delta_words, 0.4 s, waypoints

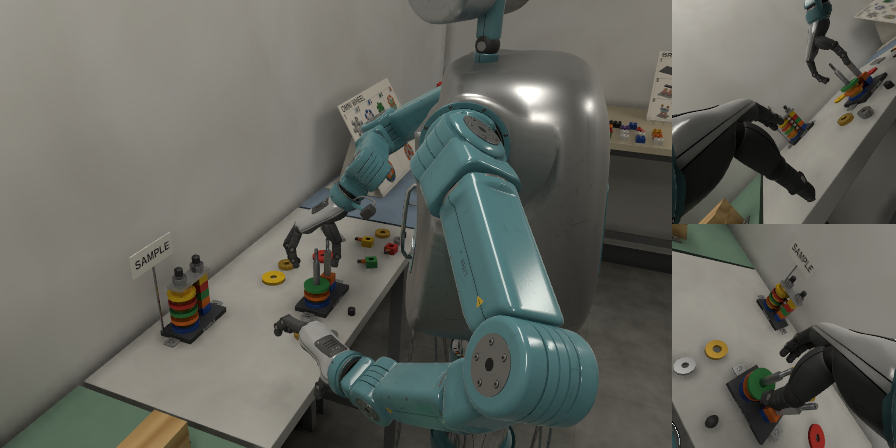R -44 597 1058, 0 100 1, -100 0 4, 62, tips 15 8 124, 21 85 126, 4 85 126. L -57 628 782, -41 77 49, 49 64 -59, 96, tips 15 12 123, 21 -106 124, 4 -106 125. Base. Camera 710, 0 44 90, 100 0 0

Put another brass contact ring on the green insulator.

R right 1 up 22 open 1t500500500i500500500m500500500 B500500500
